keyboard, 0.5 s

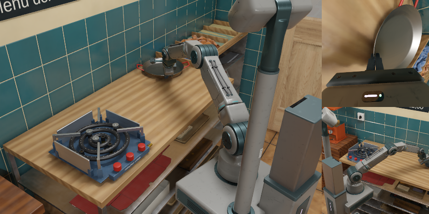R 31 822 1670, -8 85 51, -12 -52 85, 3. Base. Camera 845, 0 53 85, 100 0 0

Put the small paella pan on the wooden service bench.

> f4 z12
